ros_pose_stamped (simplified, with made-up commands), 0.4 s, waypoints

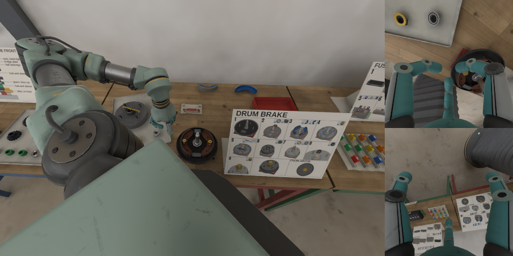R 363 -405 458, 0 0 -100, 0 100 0, 142, tips 0 -82 147, 71 41 147, -71 41 147. L 252 416 141, 0 0 -100, 97 25 0, 28, tips 0 22 133, 19 -11 133, -19 -11 133. Base. Head 48 54. Camera 73 54 678, 39 44 -81, 74 -67 0
right_pose: {position: {x: 0.3627, y: -0.4050, z: 0.4580}, orientation: {x: -0.001, y: -1.000, z: 0.000, w: 0.000}}
right_gripper: {position: 0.1421}
right_thumb: {thumb_x: 0.0000, thumb_y: -0.0818, thumb_z: 0.1467}
right_index: {index_x: 0.0707, index_y: 0.0407, index_z: 0.1467}
right_middle: {middle_x: -0.0707, middle_y: 0.0407, middle_z: 0.1467}
left_pose: {position: {x: 0.2520, y: 0.4161, z: 0.1413}, orientation: {x: -0.613, y: -0.790, z: 0.000, w: 0.001}}
left_gripper: {position: 0.0280}
left_thumb: {thumb_x: 0.0000, thumb_y: 0.0222, thumb_z: 0.1330}
left_index: {index_x: 0.0192, index_y: -0.0112, index_z: 0.1327}
left_middle: {middle_x: -0.0187, middle_y: -0.0110, middle_z: 0.1328}
base: {forward: 0.0000, left: 0.0000, turn_left: 0.000}
head: {pan: 0.836, tilt: 0.942}

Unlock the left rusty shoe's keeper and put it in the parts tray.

right_pose: {position: {x: 0.3625, y: -0.4048, z: 0.4582}, orientation: {x: -0.001, y: -1.000, z: 0.000, w: 0.000}}
left_pose: {position: {x: 0.2813, y: 0.3552, z: 0.1233}, orientation: {x: -0.614, y: -0.790, z: 0.001, w: 0.000}}
left_gripper: {position: 0.0278}
left_thumb: {thumb_x: 0.0000, thumb_y: 0.0223, thumb_z: 0.1329}
left_index: {index_x: 0.0193, index_y: -0.0112, index_z: 0.1327}
left_middle: {middle_x: -0.0181, middle_y: -0.0104, middle_z: 0.1327}
base: {forward: 0.0000, left: 0.0001, turn_left: 0.000}
